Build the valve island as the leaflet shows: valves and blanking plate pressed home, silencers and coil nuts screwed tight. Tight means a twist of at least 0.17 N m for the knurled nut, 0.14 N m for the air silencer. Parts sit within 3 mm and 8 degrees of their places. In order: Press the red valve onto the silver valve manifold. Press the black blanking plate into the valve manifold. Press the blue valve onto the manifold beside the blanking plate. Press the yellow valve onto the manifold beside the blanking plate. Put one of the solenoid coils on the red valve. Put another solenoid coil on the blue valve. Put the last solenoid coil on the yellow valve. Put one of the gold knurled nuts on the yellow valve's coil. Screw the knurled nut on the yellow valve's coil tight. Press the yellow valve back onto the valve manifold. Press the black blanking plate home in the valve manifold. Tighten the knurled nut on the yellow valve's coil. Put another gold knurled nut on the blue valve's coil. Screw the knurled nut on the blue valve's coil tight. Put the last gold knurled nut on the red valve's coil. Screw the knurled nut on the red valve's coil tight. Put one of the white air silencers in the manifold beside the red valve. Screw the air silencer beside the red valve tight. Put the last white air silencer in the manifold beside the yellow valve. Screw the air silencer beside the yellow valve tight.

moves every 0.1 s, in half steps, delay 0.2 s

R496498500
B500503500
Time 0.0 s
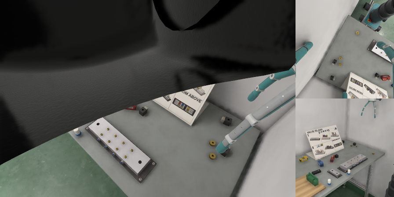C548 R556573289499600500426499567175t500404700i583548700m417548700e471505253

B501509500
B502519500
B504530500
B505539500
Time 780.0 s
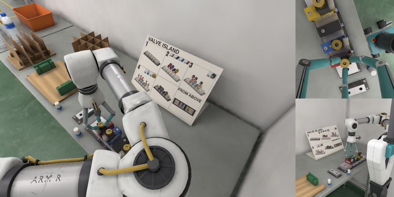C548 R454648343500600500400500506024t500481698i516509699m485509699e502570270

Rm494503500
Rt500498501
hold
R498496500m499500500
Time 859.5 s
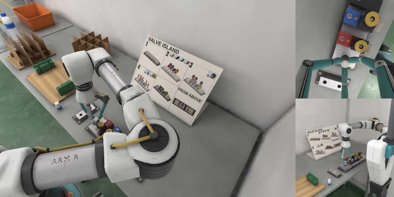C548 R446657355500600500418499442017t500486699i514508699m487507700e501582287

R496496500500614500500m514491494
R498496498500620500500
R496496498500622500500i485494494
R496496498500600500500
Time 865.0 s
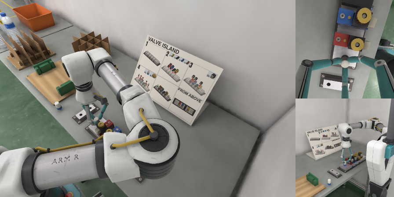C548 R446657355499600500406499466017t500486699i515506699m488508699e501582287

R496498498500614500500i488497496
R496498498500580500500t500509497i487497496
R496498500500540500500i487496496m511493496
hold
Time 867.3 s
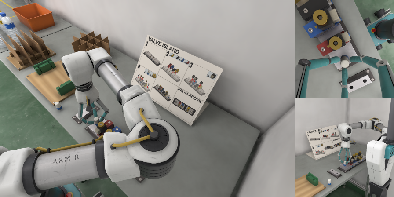C548 R446657355499600500400499504028t500480699i518510699m482510700e502583287

R498498500500416500500
R496498500500440500500
R496498500500468500500
R496498498
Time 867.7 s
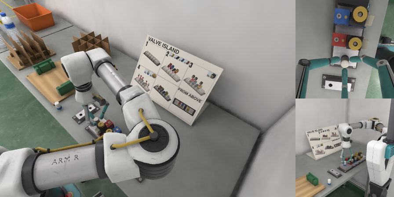C548 R446657355500600500415500448028t500480699i518510699m482510700e502583287

hold
hold
Rt500502500i498499500m503498500
Rt500504500i496498500m505497500
Rt500504500i496498500
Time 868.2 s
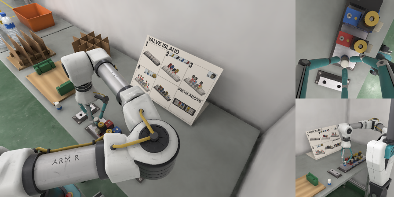C548 R446657355500600500420500440028t500480699i518510699m482510700e502583287

Rt500504500i496498500m505497500
Rt500504500i496497500m505497500
Rt500502499i497498499m504498498
Rt500506498i492495497m509495496
Rt500510496i487492494m514492494
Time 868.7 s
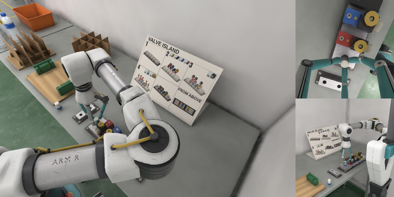C548 R446657355500600500420500440018t500484699i513508699m487507700e502583287

R498498500500506500500t500511496i486492494m514492494
R498498500500540500500t500510497
R496498500500580500500e499494494
R496498500500608500500
R496498500500618500500
R498498500500622500500
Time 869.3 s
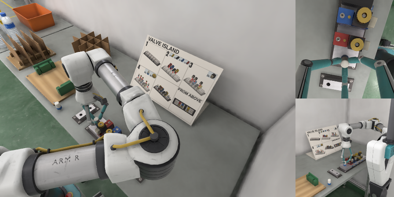C548 R446657355500600500406500466017t500485699i513507699m488507699e501582287

R498498500500616500500t500506498i491496497m509495497
R496498500500580500500e502496496
R496496500500540500500i490496497
Rm508494497
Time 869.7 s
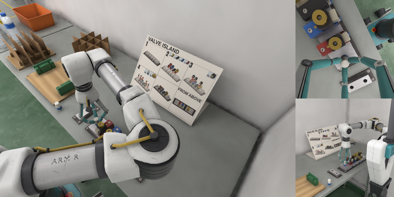C548 R446657355500600501407500536017t500484699i514507699m488507699e501582287

hold
R496498498
Rt500505499i493497498m507496498
Rt500502499i498499499m502499499
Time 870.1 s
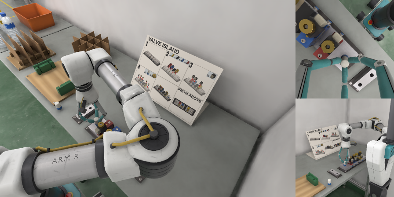C548 R446657355500600501411499545017t500484699i513507699m488507699e501582287

Rt500499500i501500500m500501500
Rt500499500i501501500m499501500
Rt500498500i502501500m499501500
Rt500498500i502501500m498501500
Rt500497500i503501500
Rt500499500i502501500m497502500
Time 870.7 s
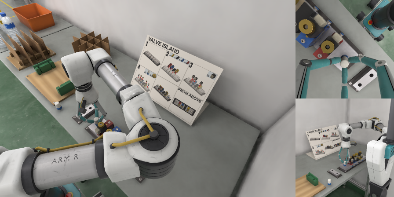C548 R445657355500600501411499545023t500481699i516509699m485508700e501582287

R498498500500494500500
R498498500500464500500t500500501i501501500
R498496500500428498500t500499500m499501500
R496496500500404498500t500499500
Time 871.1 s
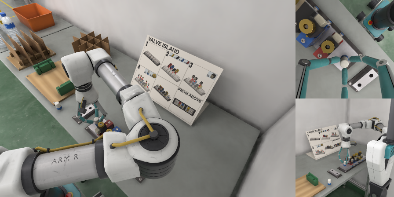C548 R446657355499600500408499539028t500480699i518510699m483510700e502582287

R496496500500394500500
R496498500500392500500e501500492
R498498500500396500500
R498498498500416498500
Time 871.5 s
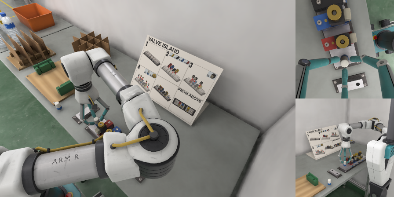C548 R446657355499600500402499479029t500479699i518510699m482511700e502583287

R498498498500440500500
R498498498500468500500
R498498500500486500500
hold
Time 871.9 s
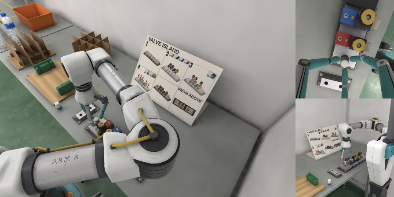C548 R446657355499600500419499441029t500479699i518510699m482511700e502582287

hold
hold
Rt500502500i498499500m503498500
Rt500504500i496498500m505497500
Rt500504500i496498500m505497500
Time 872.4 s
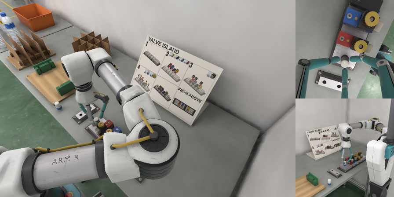C548 R446657355500600500420500439029t500479699i518510699m482511700e502582287

Rt500504500i496498500m505497500
Rt500504500i496498500m505497500
Rt500501500i499499500m502499499
Rt500504498i493496497m507496496
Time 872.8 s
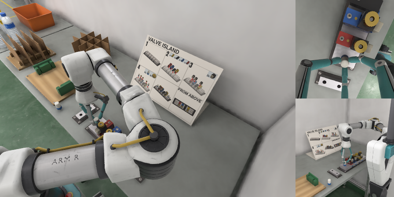C548 R446657355500600500420500440019t500484699i514508700m487508700e502582287

Rt500508496i488493495m512493494
R496498500500506500500t500511496i486492494m515491494
R496498500500542500500
R496498500500582500500t500506499i491495497m510494497
R496498500500610500500e501496494
R496498500500618498500i490496497
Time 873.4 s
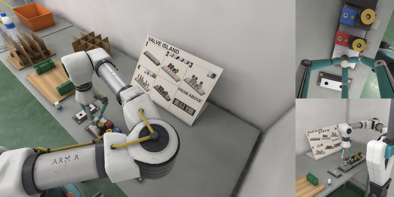C548 R446657355499600500409499458017t500485699i514507699m489507699e502583287

R498498498500620498500t500507498i490497497m508493497
R498498498500614500500
R498498498500580500500
hold
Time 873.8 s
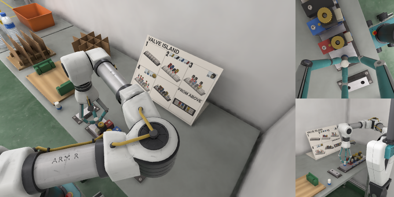C548 R446657355500600500404500529017t500484699i514507699m488507700e501582287

R496498500500512500500m510493496
hold
Rt500508498i490495497m511493496
Rt500506498i492496497m508495497
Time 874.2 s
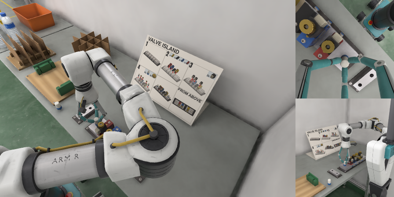C548 R446657355500600500411500545017t500484699i513507699m488507700e502582287

Rt500502499i497499499m503498499
Rt500499500i500501500m499500500
Rt500499500i501501500m499501500
Rt500498500i502501500m498501500
Rt500498500i502501500m498501500
Rt500497500i503502500m498501500
Rt500498500m496502500
Rm497502500
hold
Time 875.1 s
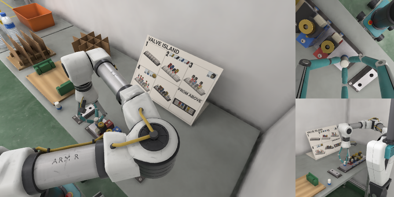C548 R445657355500600500411500545026t500480699i517509699m484509700e502582287

R498498498500494500500
R498498498500462500500
R498496500500428500500e501498492
R498498500500404500500
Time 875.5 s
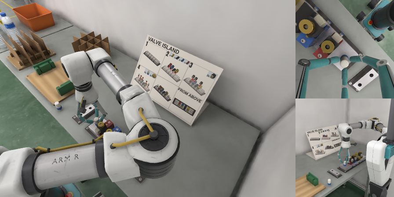C548 R446657355500600500410500543029t500479699i518510699m482511700e502582287

R498498500500396500500
R496498500500392500500
R498498500500396498500
R496498500500416498500e501498494
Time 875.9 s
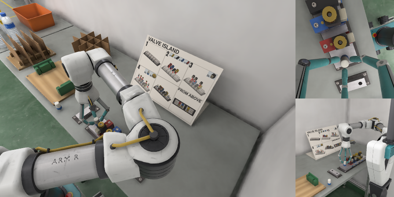C548 R446657355499600500401499487029t500479699i518510699m482511700e502583287

R496498498500440500500
R496498498500468500500
R498500498500486500500
hold
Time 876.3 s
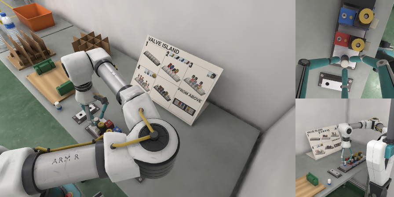C548 R446657355500600500418500442029t500479699i518510699m482511700e501582287

R498498500
hold
Rt500502500i498499500m503498499
Rt500504500i496498500m505497499
Ri496498500m505497500
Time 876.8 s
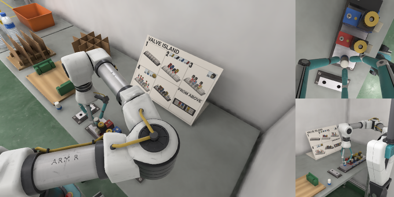C548 R446657355500600500420500440028t500480699i518510699m482510700e501582287

Rt500504500i496498500m504498500
Rt500504500i496498500m504498500
Rt500501500i499499500m501499500
Rt500504498i494496497m507496497
Rt500508497i488493495m512493495
R496498500500506500500t500510496i486492494m515492494
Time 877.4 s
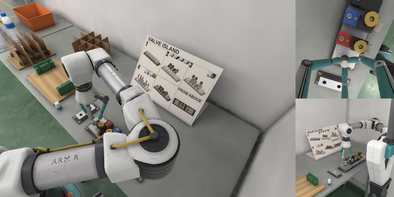C548 R446657355500600500420500440018t500484699i513507699m487507699e501582287

R498498500500540500500m514492495
R498498500500580500500
R498498500500610500500m513492495
R498498500500620498500t500506499i490496497m508494497e501496494
R498496500500622498500
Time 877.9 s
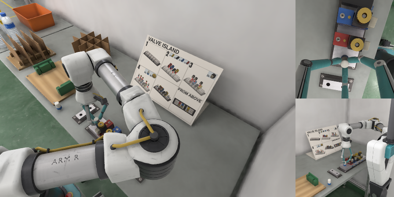C548 R446657355499600500406499466017t500485698i513507699m488508699e502583287

R498496500500614500500m508493497
R498498500500580500500
hold
hold
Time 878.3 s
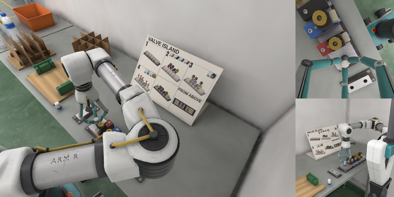C548 R446657355500600500407500536017t500485699i514507699m488508699e501582287

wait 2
Rt500503499i494498498m504496498
Rt500499500i500499500m500499500
Ri501500500m499500500
Rt500498500i501501500m499501500
Rt500498500i502501500m498501500
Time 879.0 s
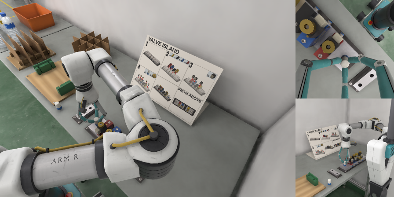C548 R446657355500600500411500545021t500483699i515508700m486509700e501582287

Rt500497500i502502500m498501500
Rt500498500m498501500
Ri502501500m497501500
R496498498500480500500t500499500i501501500
R496498498500446500500
R496498498500414500500e501498494
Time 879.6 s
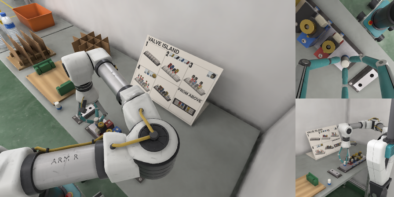C548 R446657355500600500410500545027t500480699i518510700m483510700e501582287

R496498500500398500500
R498498500500394500500
R496498500500392500500
R498498500500404500500
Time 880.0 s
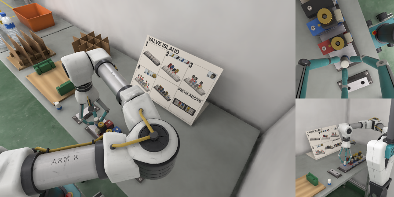C548 R446657355500600500400500495029t500479699i518510700m482510700e502582287

R498498500500426500500
R498498500500454500500
hold
hold
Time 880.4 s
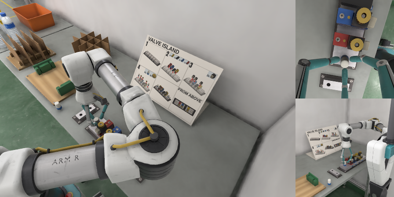C548 R446657355499600500417499444029t500479699i518510700m482510700e502583287

hold
hold
Rt500504500i495497500m505497500
hold
Rt500504501i495497500m505497500
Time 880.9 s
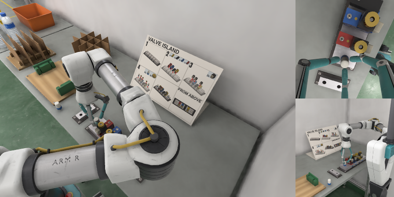C548 R446657355499600500420499440026t500480699i517510700m483510700e502583287

Rt500504501i495497500m501499500
Rt500505500i499500500
Rt500504498i495497498m506497498
Rt500507497i489494496m512493496
R496498500t500510495i484490493m517490493
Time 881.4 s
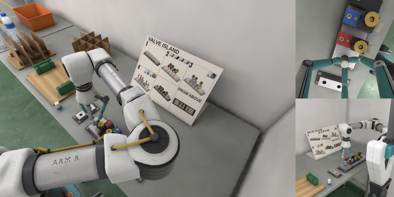C548 R446657355499600500420499440018t500485700i513508700m486508700e502583287

R496498500500522498500m515491494e501492494
R496496500500562498500i485491494
R498496500500596498500t500510497i485492494
R498496498500614500500i485493494
R498496500502620500500e501498492
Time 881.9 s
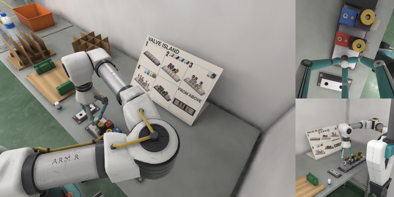C548 R446657355500600500409500458017t500485699i513507700m488508699e501582287

R498496500500622500500
R498496500500600500500
R498496500500560500500
hold
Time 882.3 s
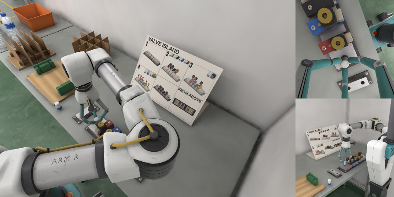C548 R446657355500600500404500529017t500485699i513507700m488508699e501582287

hold
hold
hold
hold
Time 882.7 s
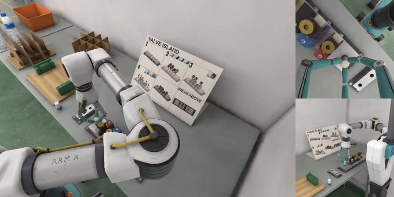C548 R446657355500600500411500545017t500485699i513507700m488508699e501582287

Ri484493494m513490494
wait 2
Rt500505499i492496498m507495498
Rt500501500i500499500m500501500
Rt500499500i501500500m499501500
Rt500498500i501501500m499501500
Rt500498500i501501500m498501500
Rt500497500i502501500
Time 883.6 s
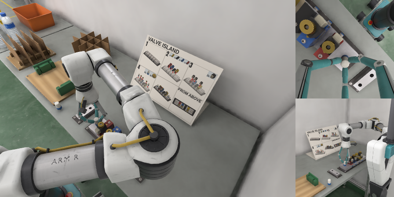C548 R446657355500600500411500545021t500483699i515508700m486509700e501582287

Rt500499500m498501500
Rt500499500i503502500m497501500
Rt500499500i502501499
Rt500498500i501501499
R496498500500480500500
R496498500500446500500
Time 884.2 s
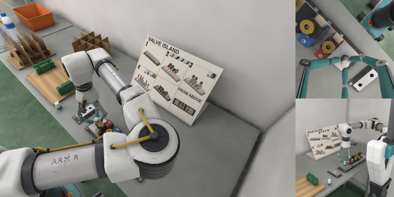C548 R446657355500600500411500545028t500481699i518510700m482511700e501582287

R496498500500414500500e501498494
R498498498500398500500
R498498498500392498500
R498496498500392500500
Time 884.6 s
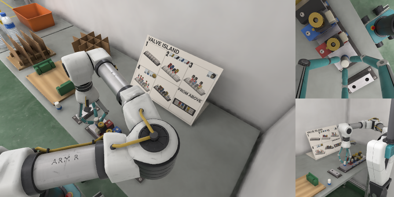C548 R446657355499600500401499512029t500479699i518510699m482511700e502582287

R496498500500404500500
R496498500500428500500
R498498498500454500500
hold
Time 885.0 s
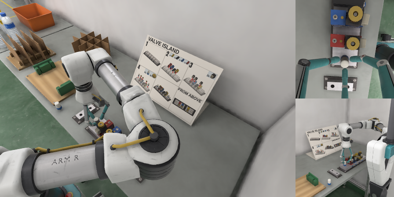C548 R446657355499600500412499452029t500479699i518510699m482511700e502583287

hold
R496498500
hold
hold
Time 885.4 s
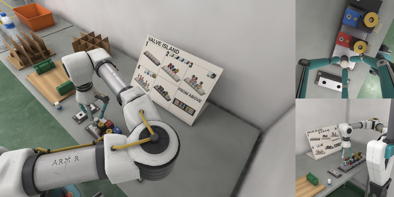C548 R446657355499600500420499440029t500479699i518510699m482511700e502583286

hold
hold
R498500500
hold
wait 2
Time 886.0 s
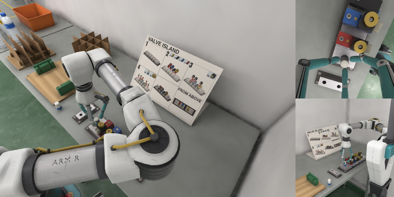C548 R446657355499600500420499440029t500479699i518510699m482511700e502583286

Rt500502500i498499500m503498499
Rt500504500i496498500m505497499
Ri496498500
Rt500504500i496498500m504497500
Rt500504500i496498500m499500500
Rt500499500i496498500
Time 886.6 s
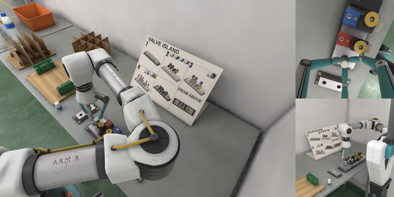C548 R446657355499600500420499440020t500483699i514508699m486509699e502583286

Rt500502499i497498498m504497498
Rt500507498i492495497m510494497
R496498500500506498500t500507498i492495497
R496498500500540498500t500507498i490495497m510494497e499494494
R496496500500580500500
R498496500500610500500i490495496
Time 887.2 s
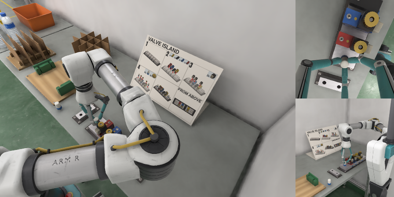C548 R446657355500600500419500442018t500485699i513507699m487508699e501583287

R498498500500620500500t500507498i489495496e503498494
R498496500500620500500
R498496500500614498500i488495496m510493496
R498496500500580500500t500508498m510492496
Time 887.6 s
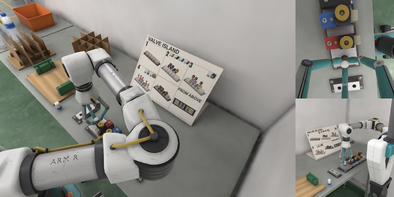C548 R446657355499600500400499502017t500485699i513507699m487508699e502582287

Rt500508497i486494495m511491495
R498496500500512500500t500509497m512491495
hold
hold
